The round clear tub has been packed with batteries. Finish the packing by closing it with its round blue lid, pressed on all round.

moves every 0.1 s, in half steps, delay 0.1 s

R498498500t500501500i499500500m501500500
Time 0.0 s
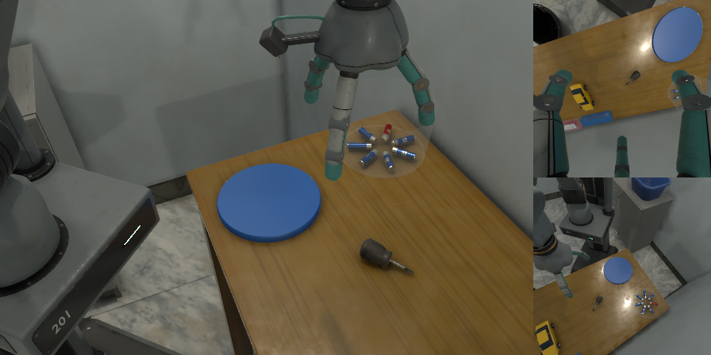C543 R520592368500600500542500591142t500418647i571541647m429541647e442516370

R495504505500506502500t500504501i495497502m505497502
R491514517499514504500t500511504i485491505m515491505
R486524528501524506500t500502501i497498501m503498501
R482532536501530508500t500511502i485492503m515492503
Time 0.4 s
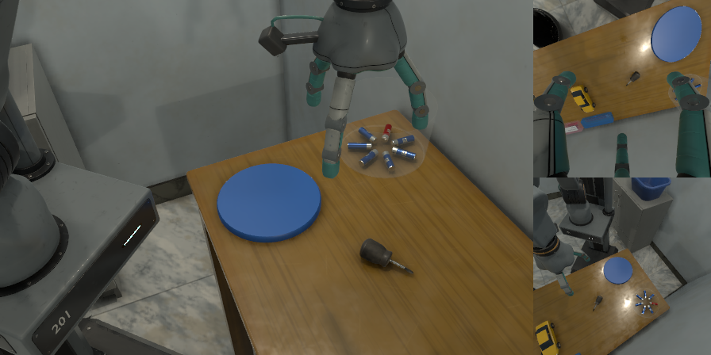C543 R519593370499600500545501589131t500425649i563536650m437536650e443516371

R480536539500536510500t500498497i504502496m496502496
R479538543500536510500t500499498i503502497m497502497
R479538545502538510500t500499497i505503496m495503496
R479538543502538510500t500503500i499500500m501500500
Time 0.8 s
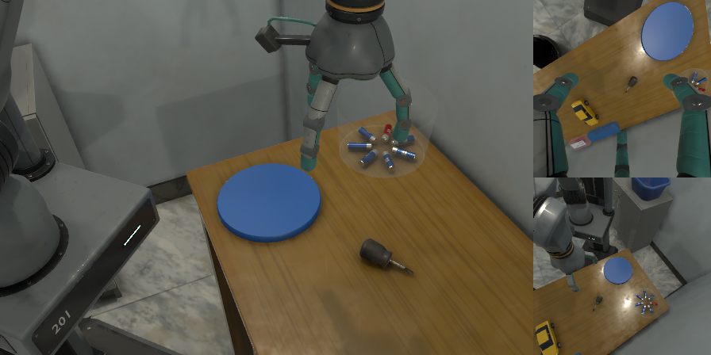C543 R516599376494600501561503579130t500425647i562536648m438536648e444517373

R477538543504538511500t500514501i485491502m515491502
R477538543504538511500t500506501i495497501m505497501
R477538543504538511500t500513501i486492502m514492502
R479538543504538511500t500498499i502501498m498501498
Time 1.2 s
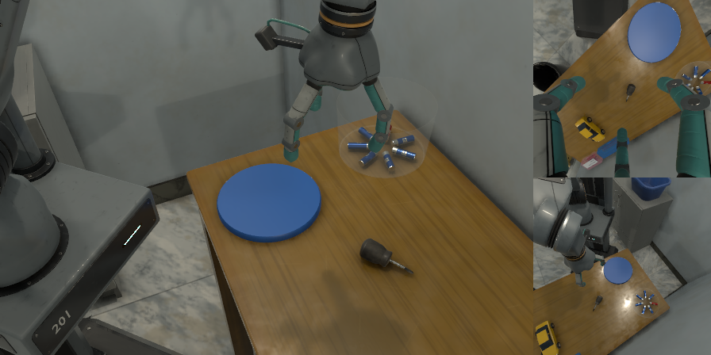C543 R513605384488599504577506564110t500435648i554531649m446531649e445518375

R479538543504538511500t500498499i502501498m498501498
R479538543507538509500t500498499i503502498m497502498
R477538543507538509500t500504499i499499499m501499499
R477538543507538509500t500509500i492495500m508495500
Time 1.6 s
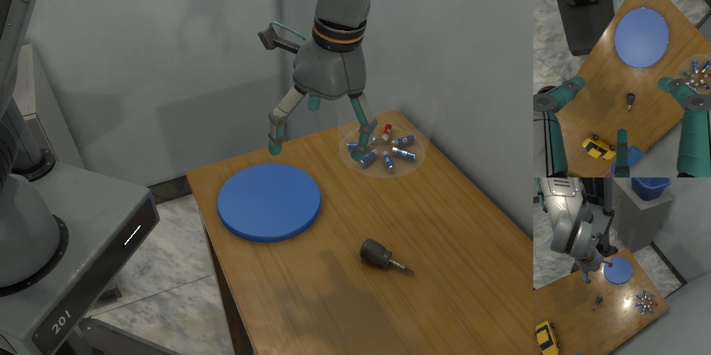C543 R510612391484598510588510547110t500436647i554531647m446531647e447519377

R477538543507538509500t500517499i480488499m520488499
R478538541509538507500t500503500i497498500m503498500
R478538541509538507500t500510499i488493499m512493499
R477540543509536507500t500494500i503502500m497502500
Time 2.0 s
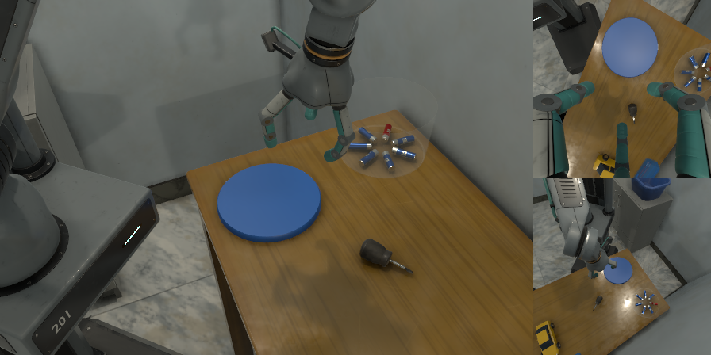C543 R506618398482597517595513527084t500447647i543524647m457524647e448520378

R477540543509536505500t500499500
R477540543509538505500t500499500
R478540541511538506500t500503500
R478542541511538506500t500501500i499500500m501500500
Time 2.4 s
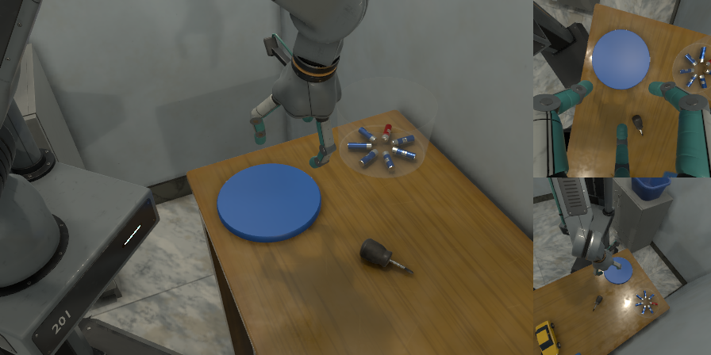C543 R503625406483595525598516508086t500447647i544525647m456525647e449520380

R478544541512538504500t500505500i496498500m504498500
R475544543512538504500t500505500
R475546543512538504500i496497500m504497500
R475548543512538504500t500505500i496497500m504497500
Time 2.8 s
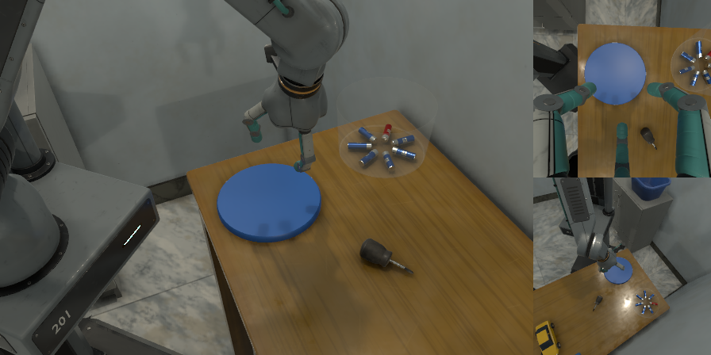C543 R499632413487593535598519488079t500452647i541524647m459524647e450521381

R477550543510538502500t500505500i496497500m504497500
R477552543510538502500t500505500i495498500m505498500
R475556543512538500500t500505500i495498500m505498500
R475564543512538500500t500505500i495497500m505497500
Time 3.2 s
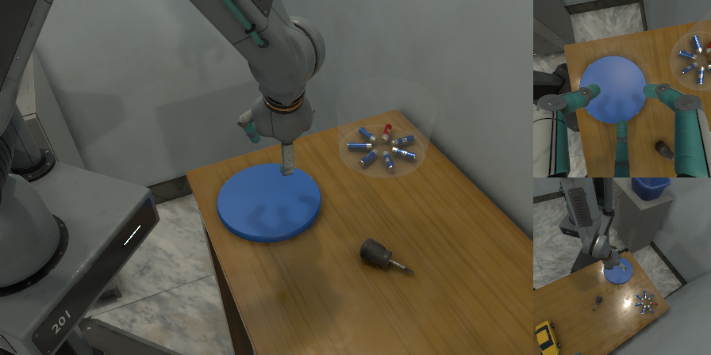C543 R496641421493591542593521469068t500457647i536521647m464521647e451522384

R476574539512536500500t500505500i495497500m505497500
R479586533510532500500t500502500i499499500m501499500
R484588528508528499500t500509498i489493497m511493497
R486584522506522499500t500502499i498499499m502499499
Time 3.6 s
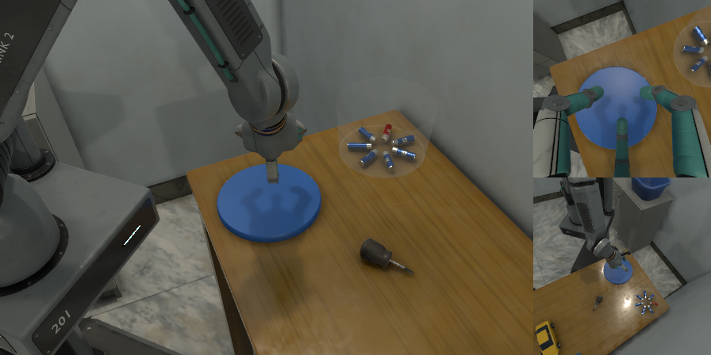C543 R493653428502588548585524453058t500462647i532518647m468518647e456527388

R490562515504516499500t500512497i485491495m515491495
R493536507t500499501i503502501m497502501
hold
R498502500500502500500
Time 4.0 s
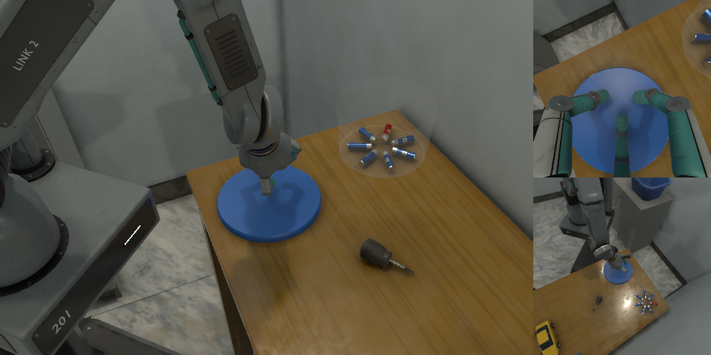C543 R491663430506587550581525447041t500469645i524514645m476514645e463534392

hold
R500498498
hold
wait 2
R498496498
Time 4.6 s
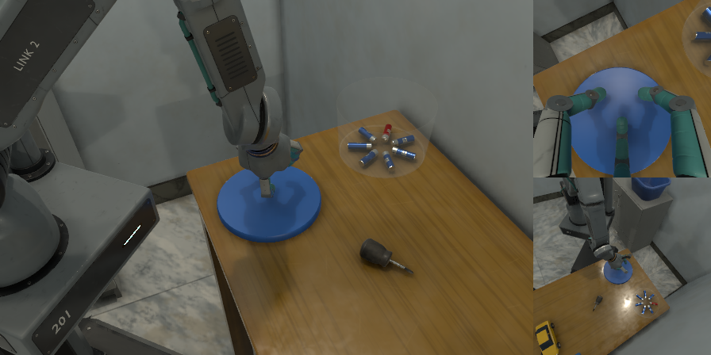C543 R491663430506587550580525446052t500466647i529517646m471517646e463534392

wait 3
R498498498
R496506497
R494514497
R492524497
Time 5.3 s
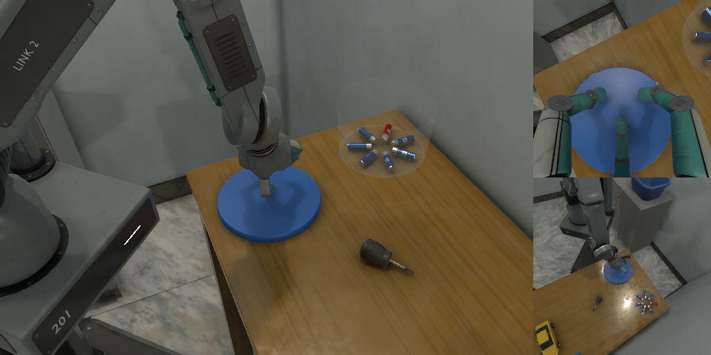C543 R491663430506587550580525446052t500466647i529517646m471517646e463534392

R491528493
R484524475
R475516454
R468508434
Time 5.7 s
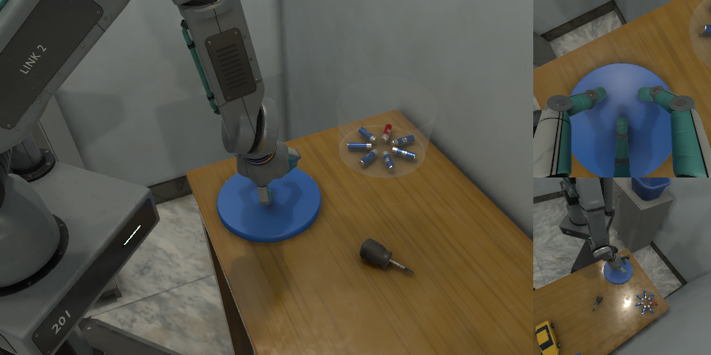C543 R490667429506587550580525446052t500466647i529517646m471517646e466537392

R461504421
R460502417m495502502
R459502413m494503502
R458500415m492504502
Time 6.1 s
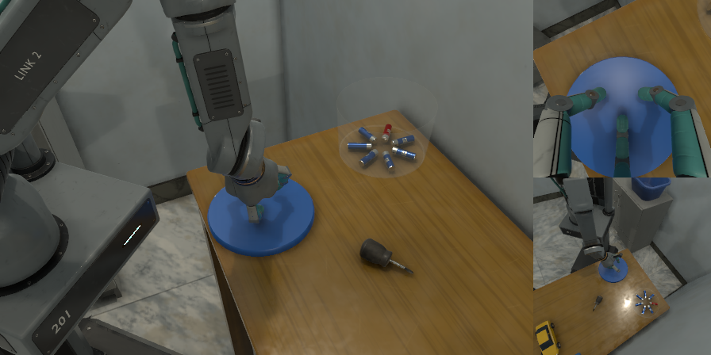C543 R485668418506587550580525446048t500466647i529517646m475515645e467537384

R458500415m491504503
R463500426m490505503
R469502437m490505503
R478502458m489505503
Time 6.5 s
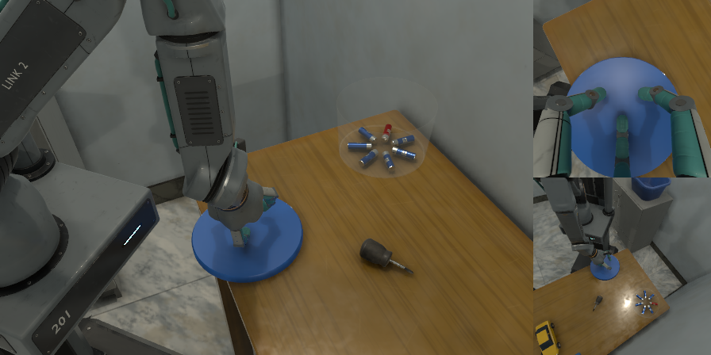C543 R479668405507586550580525446049t500466647i529517646m475515645e467536373

Rm488506503
hold
Rm487506503
Rm486507503
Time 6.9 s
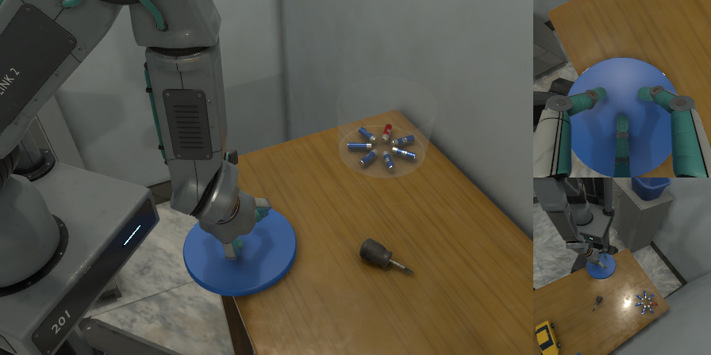C543 R476668400507587550580525446049t500466647i529517646m474515646e467535369

Rm485507503
hold
R498498498m484508503
R498492498m483508503
R498486498m483508503
R499474496m484508502
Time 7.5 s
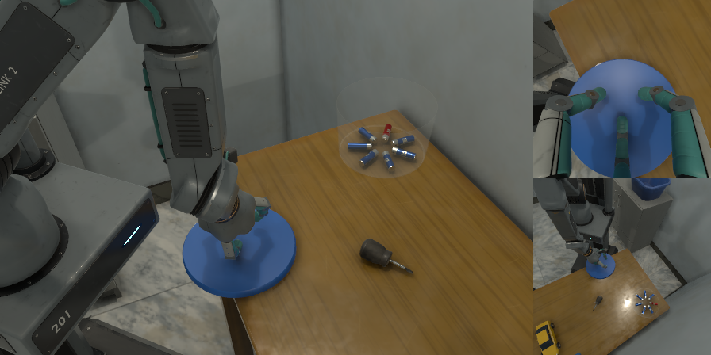C543 R476667400506587549580525446052t500466647i529517646m471517647e466535369

R497454493504500499500
R491446480512502498500m492504501
R482450459525504496500m507497499
R473466439537506496500m512494498
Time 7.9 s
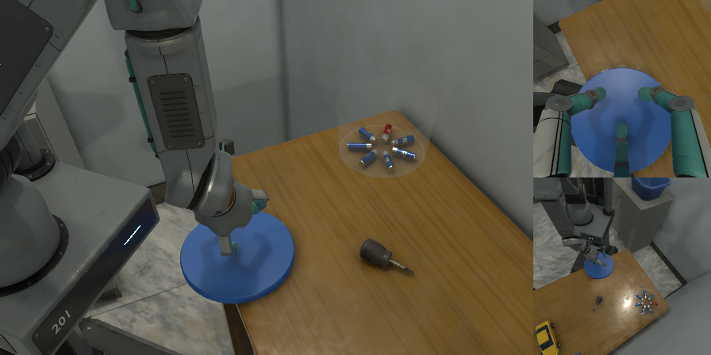C543 R475661398507585552580526447062t500466647i529517646m457524649e461530367

R469480426543508494500m512494498
R467490424546508493500
R465494424546510493500
R465498426546512493500m502499500
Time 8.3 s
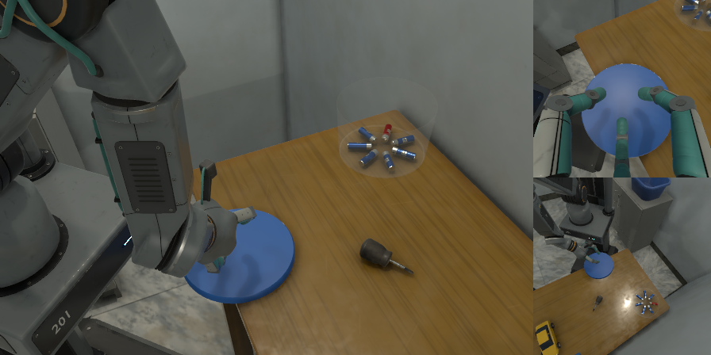C543 R471657387512571570579535450053t500466647i529517646m469517647e460533348

R467500426546514493500
R466504430546516493500
R466506432543518494500
R465508436543520494500
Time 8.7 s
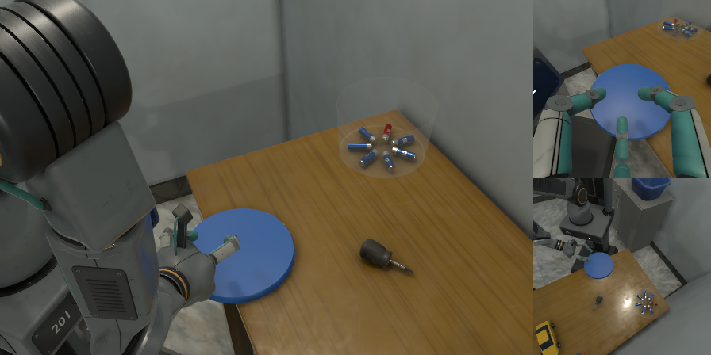C543 R466657376521550584577544454052t500466647i529517646m471517647e458545323

R465510438541522496500
R466518444541524496500
R471526449541524496500
R479542466539522494500
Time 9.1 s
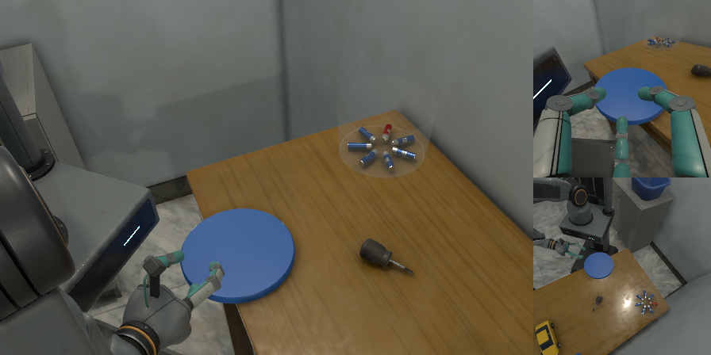C543 R461658366533529590572553456052t500466647i529517646m471517647e449560302

R492564489534518491500
R501578508528516492500
R507578519521512493500
R507562519515508494500
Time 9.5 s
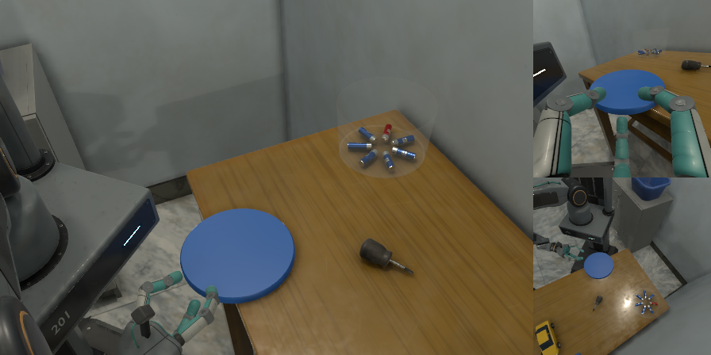C543 R460668364543510590570558460052t500466647i529517646m471517647e444583289

hold
hold
R502504502
hold
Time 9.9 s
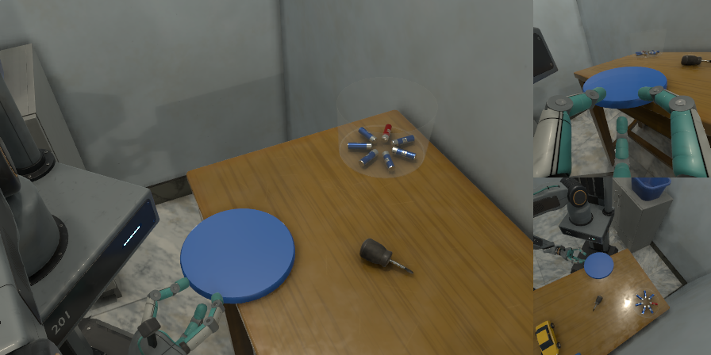C543 R461674366545505589571559461052t500466647i529517646m471517647e446596288

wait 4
R500498502
hold
hold
R507502509500502500500t500501500
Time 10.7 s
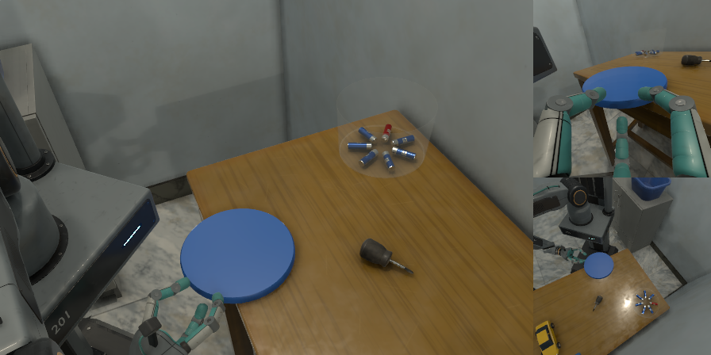C543 R461674366545505589571559461052t500466647i529517646m471517647e446596288

R514502516i499500500m501500500
R518502527t500505499i494496498m507496498
R519502533t500502500i498499500m502499500
R517500533t500506499i493496498m507496498
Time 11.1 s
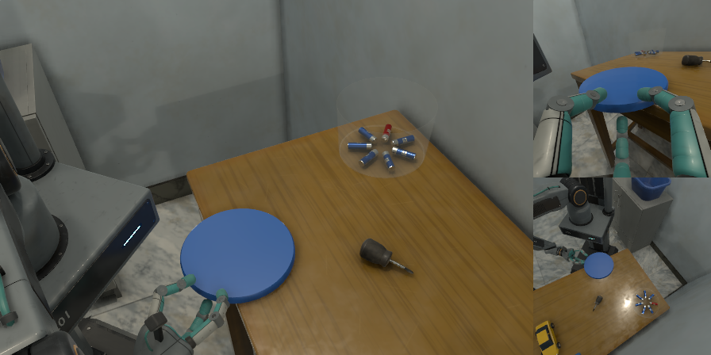C543 R463674369546505589570559460046t500469646i527516646m474515646e449597290

R516500531t500499501i501501501m498501501
hold
R504498511
Rt500499500
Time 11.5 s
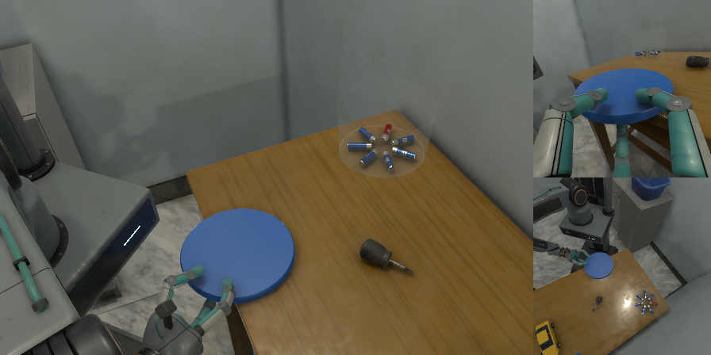C543 R465674373546505589570559460045t500469647i526515646m474515646e455598294

Rt500501500m501500500
Rt500507498i493496498m507496498
Rt500503500i498499500m502499500
Rt500508498i490494497m510494497
Rt500503501i498499501m502499501
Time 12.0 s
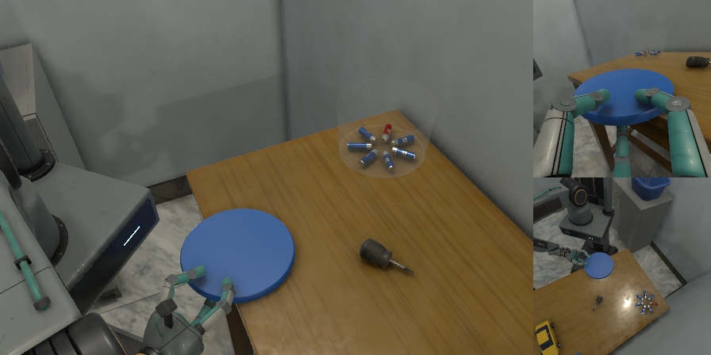C543 R465674374546505589570559460038t500473646i523514646m477513646e455598294

Rt500504501i498498501m503498501
Rt500503501i499499502m501499502
Rt500505500i497498501m503498501
Rt500506500i496498500m505497500
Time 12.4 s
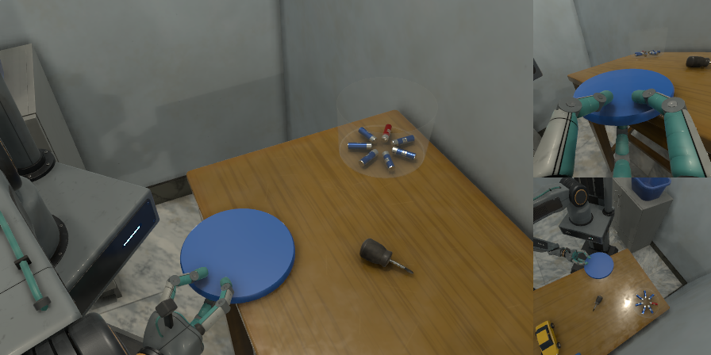C543 R465674374546505589570559460030t500477647i521512646m480512647e455598294

Rt500505500i495497500m505497500
Rt500505500i495497500m505497500
Rt500505500i495497500m505497500
Rt500505500i495497500m505497500
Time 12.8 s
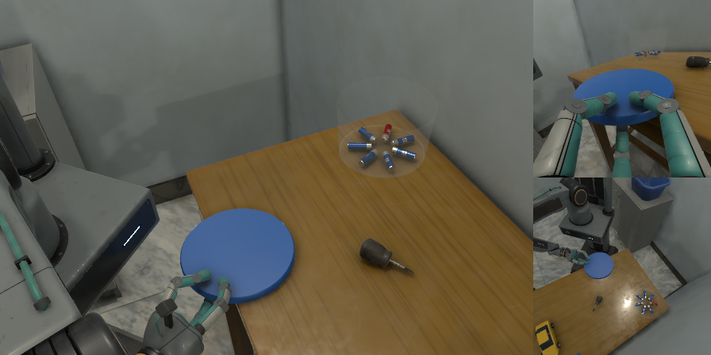C543 R465674374546505589570559460018t500484647i516509647m485509647e455598294

Rt500505500i495497500m506497500
Rt500505500i495497500m506497500
Rt500505500i494497499m502499499
Ri493497499
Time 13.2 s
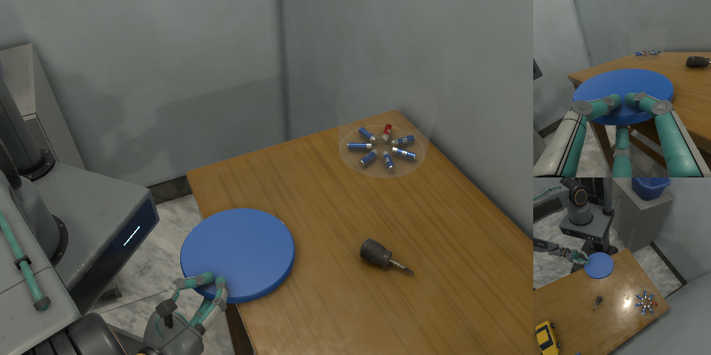C543 R465674374546505589570559460008t500490647i512506648m490506648e455598294

Rt500500499i493497499
Rt500507496i491496495m511493494
Rt500517489i479489484m525485483
Rt500527482i468483470m535481471
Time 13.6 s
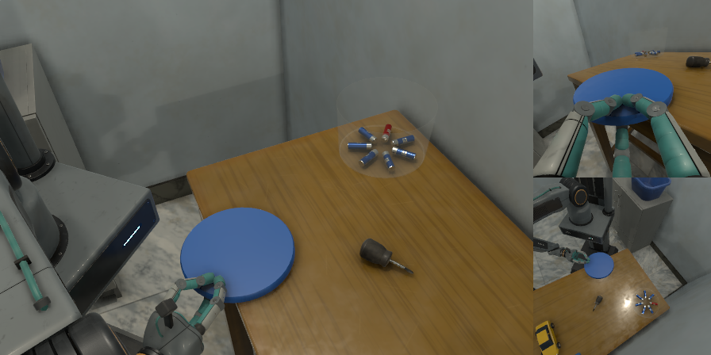C543 R465674374546505589570559460004t500491647i508503648m489506647e455598294

Rm534481471
Rt500519488i476488480m527485479
Rt500518489i476488481
Rm527484479
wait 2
R500480500
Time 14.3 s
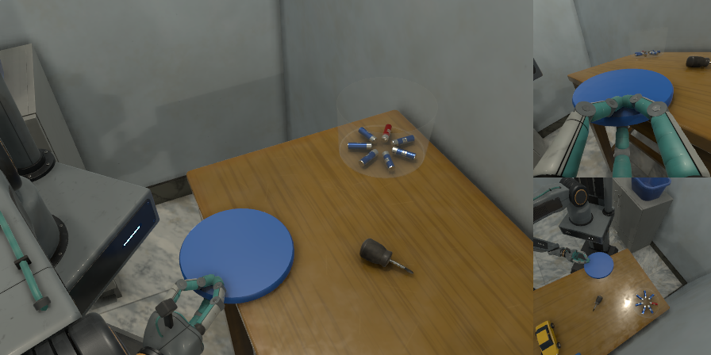C543 R465674374546505589570559460000t500494645i507502646m491505647e455598294

R504458503
R514434512
R529420525502500498500
R545412539
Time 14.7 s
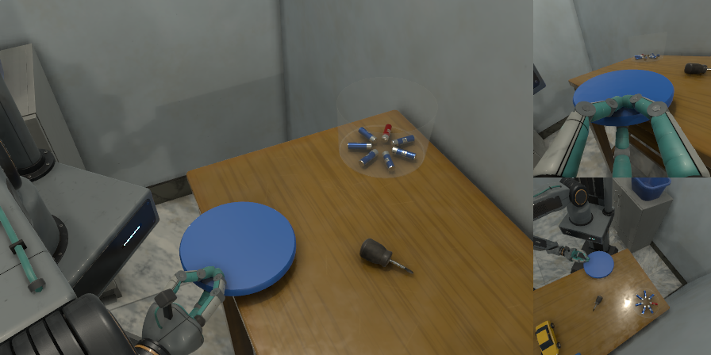C543 R467668374546505589570559460000t500494645i506502646m491505647e456593295

R556408547505500497500
R565406554t500521486i473486477m530482475
R570406559505500497500t500523484i470484473m533480471
R575408564505500497500t500526481i468483469m535479467
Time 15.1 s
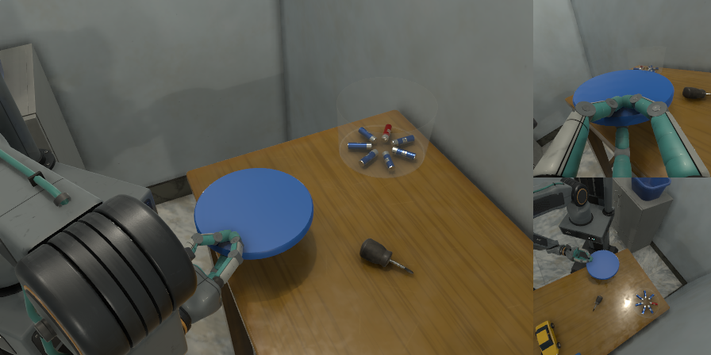C543 R476653382546504589571559461000t500494645i506502646m491505647e465578307

R581412567t500526482
R588424572505502497500
R593440577t500525482i468483470
R599458582504502499500
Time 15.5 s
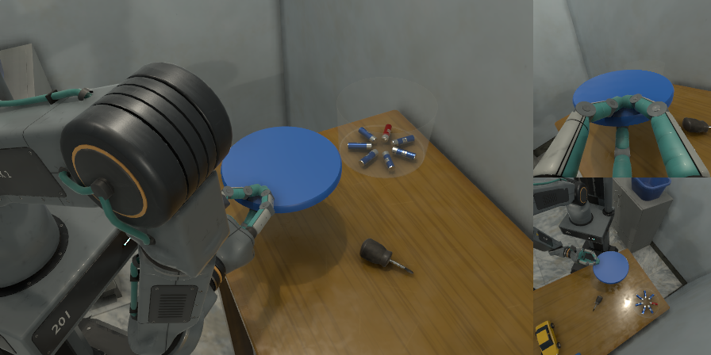C543 R489640393546502589572558462000t500495645i506502646m491505647e473563327

R602474584
R606486587
R606494587
R608498587
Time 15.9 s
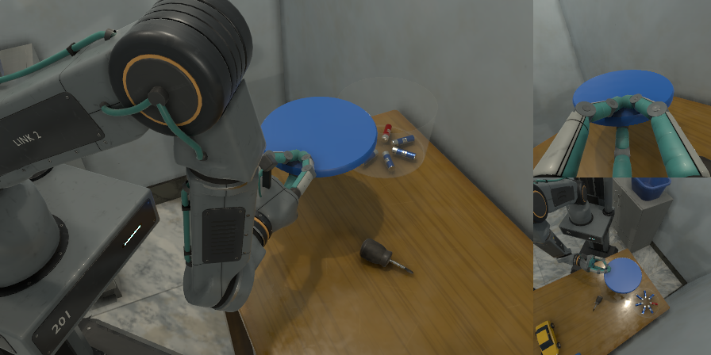C543 R506636407546501589572559463000t500495645i506502646m491505647e478557348

R606502587
R608502587
R604502585
R597502578
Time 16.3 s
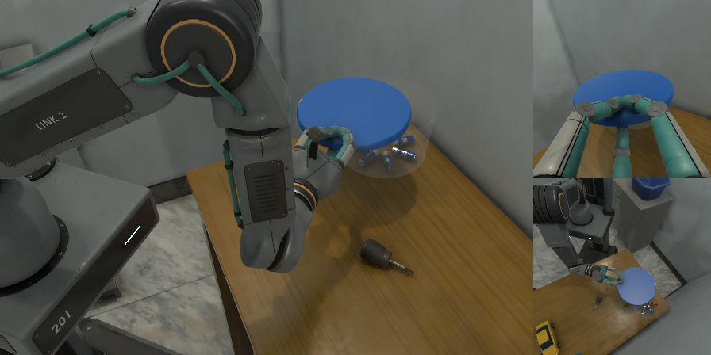C543 R523636421545500589572559463000t500495645i506502646m491505647e482558364

R583502567
R556502545
hold
hold
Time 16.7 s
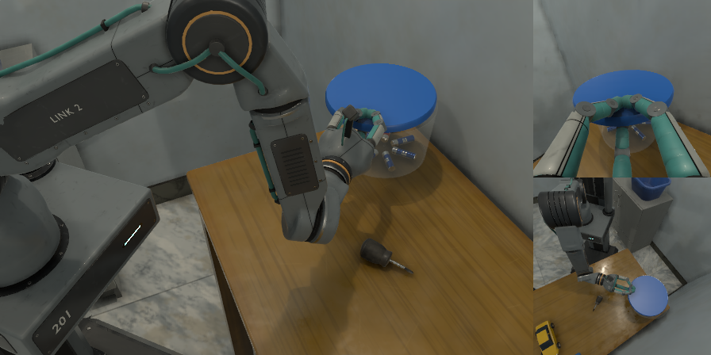C543 R535636432546500589572559463000t500495645i506502646m491505647e483561374

Rt500520487i473486477m530481475
R500498498t500517490i476488481m527483479
hold
R500504498t500518489
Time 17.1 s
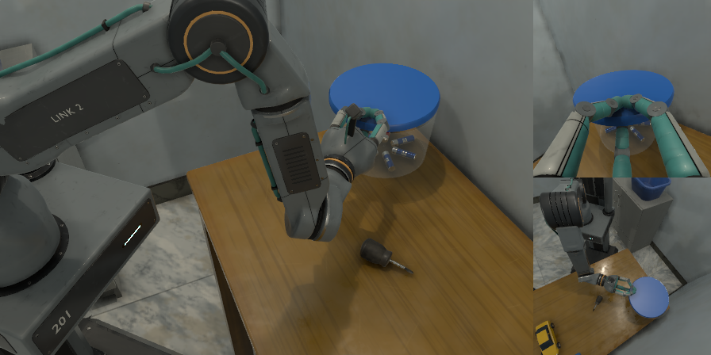C543 R536636432546500589572559462000t500494646i506502646m491505647e484561375

R500518498498500502500
R500528498
R500534498498500502500
R500530498498500502500
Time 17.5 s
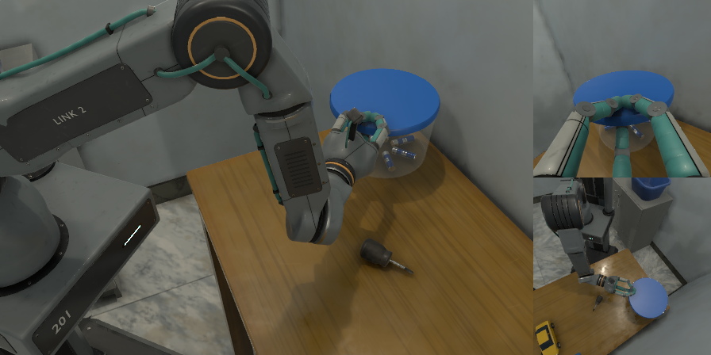C543 R537640432546502589571559462000t500494646i506502646m491505647e484563375

R498524498
R498516498498500500500t500509495i487493492m515491491
R498510498496500497500t500501500i499500500m501500500
R498508498497500495500t500498500i502501500m498501500
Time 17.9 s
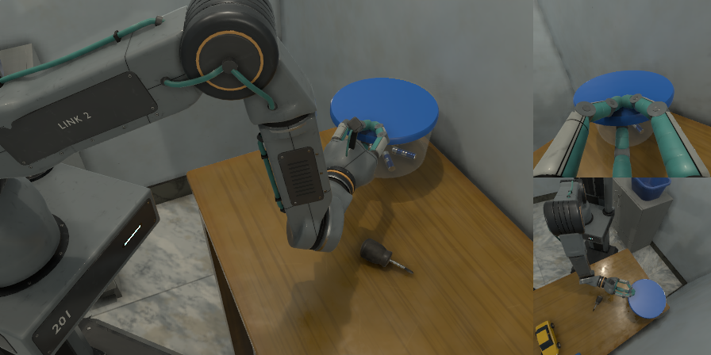C543 R537644432546503589571559461000t500494646i507502646m491505647e486566375

R498506500497500495500t500496500i503502500m497502500
R498506500497500495500t500499499i500500499m500500499
R498504500495500495500t500498499i501501499m499501499
R498504500495500495500t500489500i509506500m492505499
